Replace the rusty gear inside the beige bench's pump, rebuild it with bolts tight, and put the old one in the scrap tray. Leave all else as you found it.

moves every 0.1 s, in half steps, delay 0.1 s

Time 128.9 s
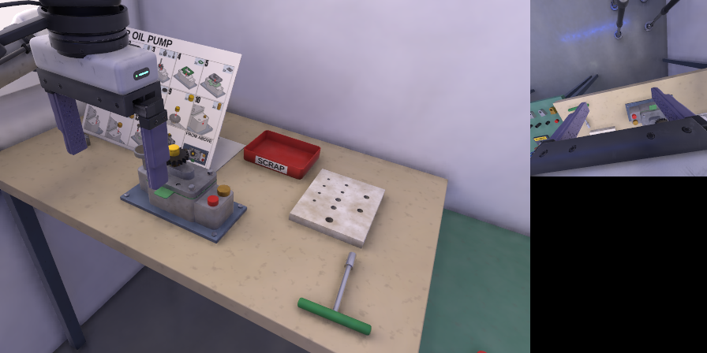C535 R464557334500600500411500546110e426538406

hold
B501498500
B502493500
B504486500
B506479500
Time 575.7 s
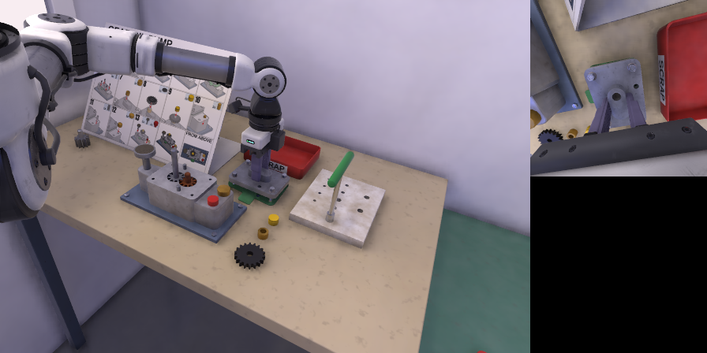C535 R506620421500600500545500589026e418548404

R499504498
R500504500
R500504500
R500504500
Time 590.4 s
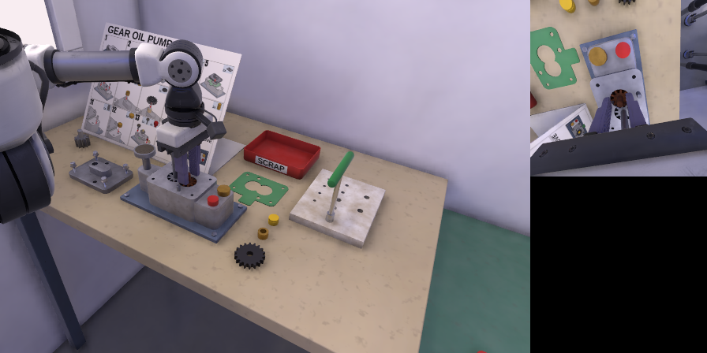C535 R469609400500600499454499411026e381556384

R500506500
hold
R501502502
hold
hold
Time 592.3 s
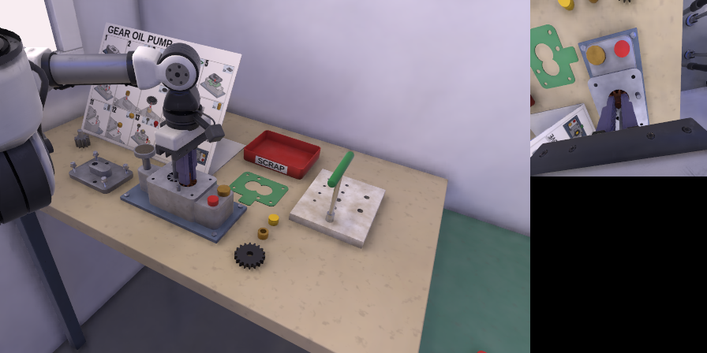C535 R469610400501600500455500411011e380556383

R498488501
R498488501
R500486500
R500484500
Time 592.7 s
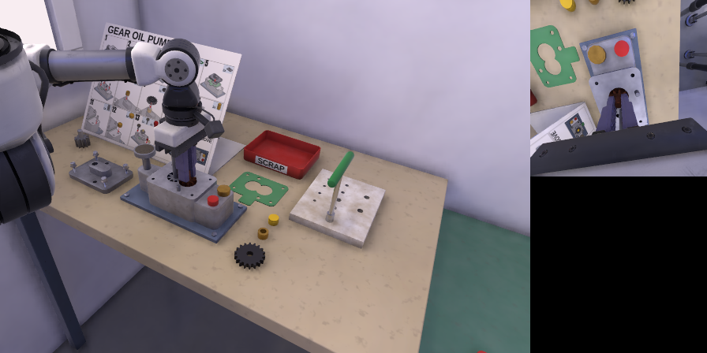C535 R469608400501600500454500411011e380555383

R500484500
R501486502
R503486501
R503488501
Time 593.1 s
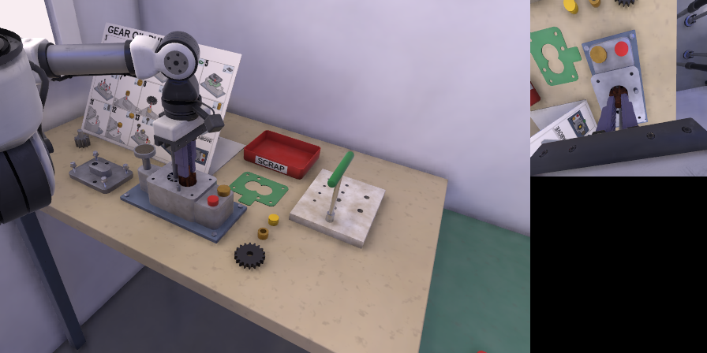C535 R469605400501600500455500411011e380554383

R500488500
R498488501
R498490501
hold
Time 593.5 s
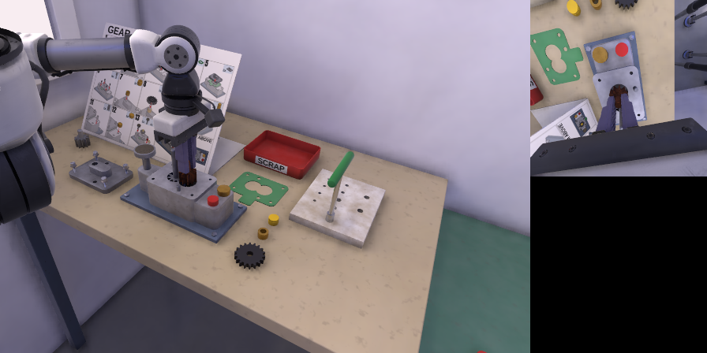C535 R469603400501600500455500411011e380552383

hold
hold
R499494498
R500486500
R501476502
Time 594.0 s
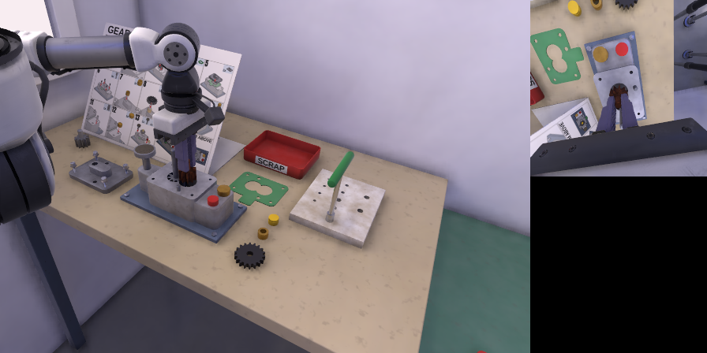C535 R469602400501600500455500411011e380552383

R504472510
R515478528
R527490544
R535498556
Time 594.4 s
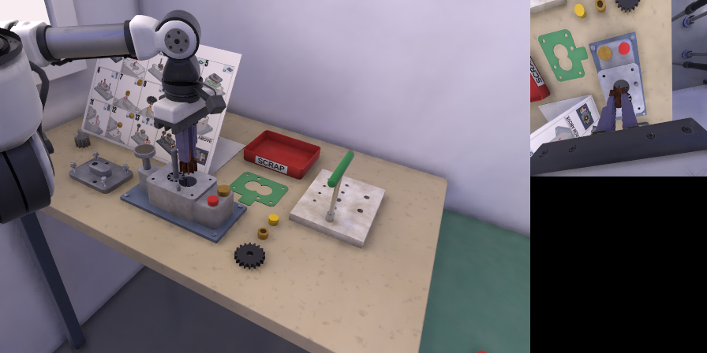C535 R470597403501600500454500411011e381549385

R537502559
R536510558
R532522551
R522544536
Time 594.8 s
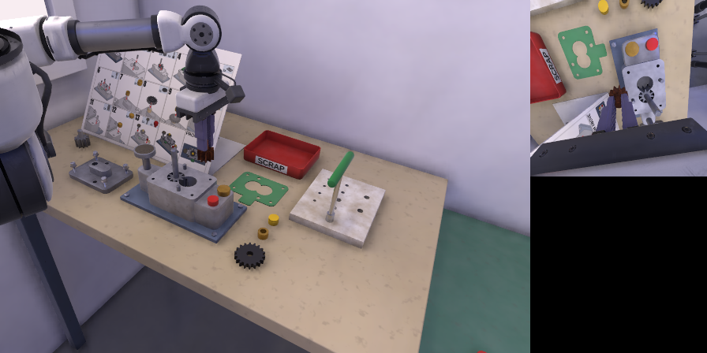C535 R477598415500600500455500411011e390548391

R511562521e513536506
R505570508
R504566502
R502556499
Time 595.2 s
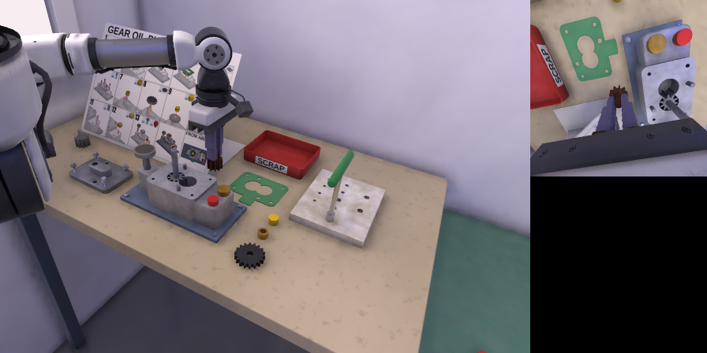C535 R480609420501600500455500411011e393554393

R501544497
R499528498
R499516498
hold
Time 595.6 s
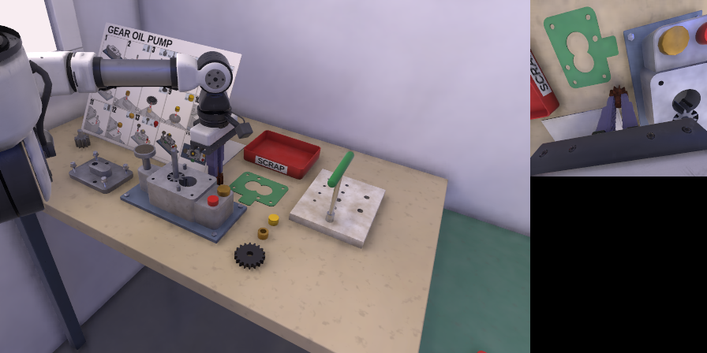C535 R481619420501600500454500411011e394559393

hold
hold
R500500500
R500504500
R500506500
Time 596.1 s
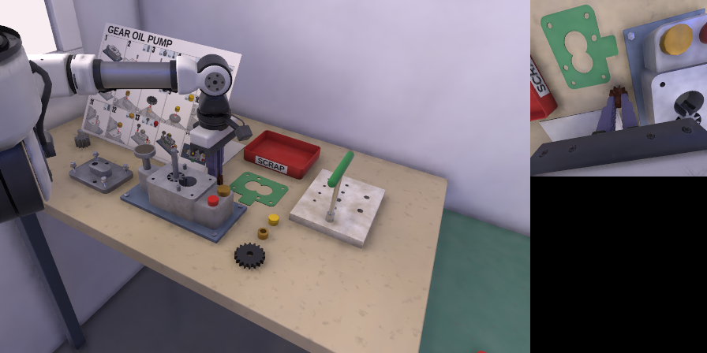C535 R480620420501600500455500411011e394559393

R500506500
R500504500
R500504500
R500504500
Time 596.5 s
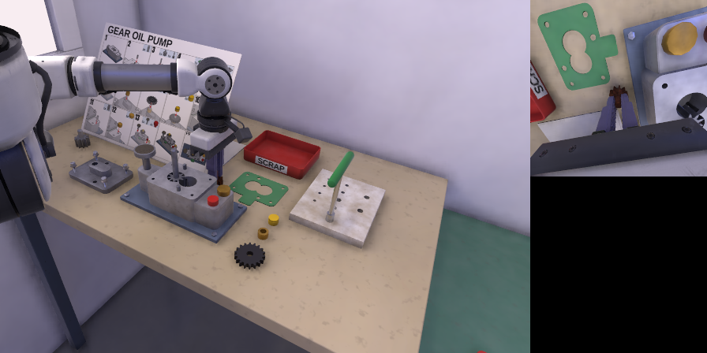C535 R480621420501600500455500411011e394560393

R500504500
R500504500
R500500500
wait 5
R500500500500500500517
hold
hold
hold
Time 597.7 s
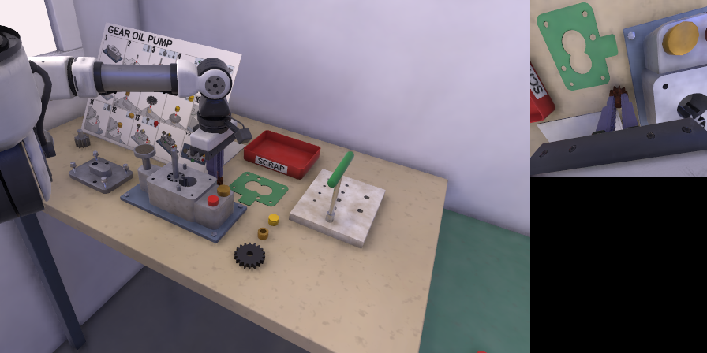C535 R480621420501600500455500411011e394560393

hold
hold
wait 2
R500492500
R498482501499500503500
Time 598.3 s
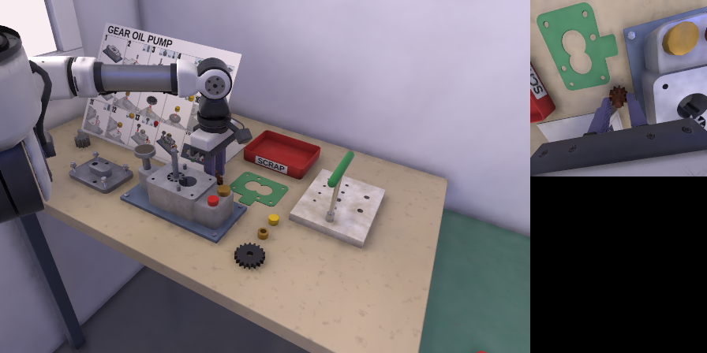C535 R480621420501600500455500411028e394560393

R498464501
R496448500
R480440505
R460440511
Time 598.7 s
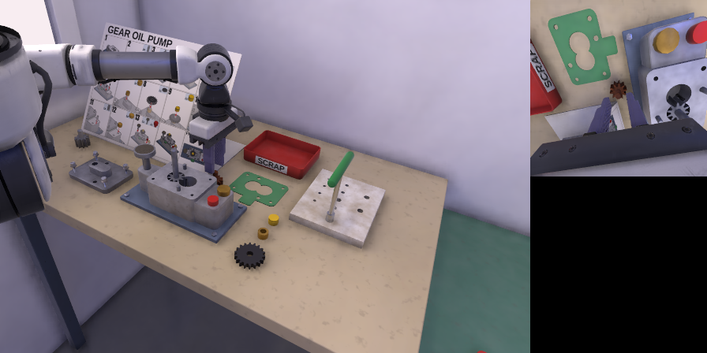C535 R480613420499600500455500411028e394556393

R434446520
R417454526
R404472531500496500500e441490454
R400488536498492501500
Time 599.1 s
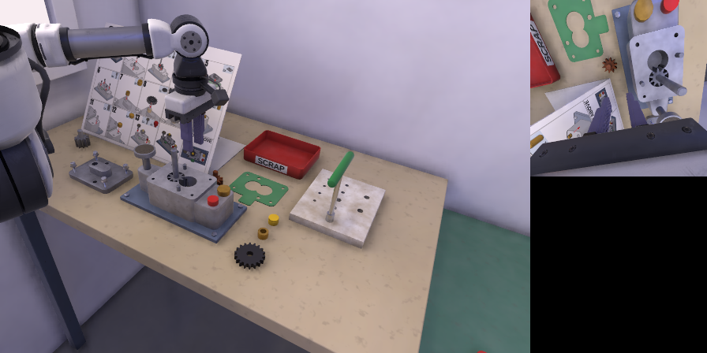C535 R466603424500600500455500411028e385550388

R400500541498490501500
R400502543500490500500
R399504542500490500500
R397506543501490502500
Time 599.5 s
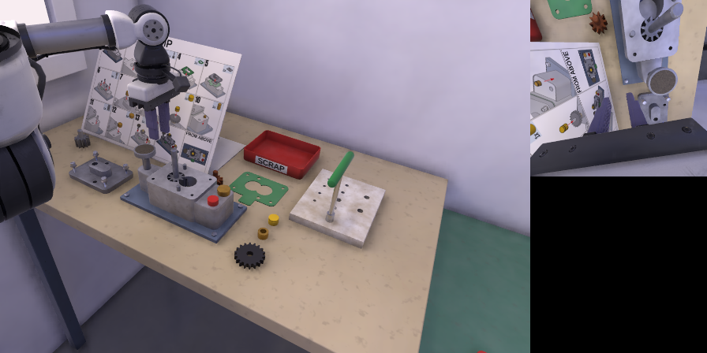C535 R445602432500600499461499408028e375550379

R398506545501490502500e473506468
R398504545500490500500
R400506541500490500500
R399506539501488502500
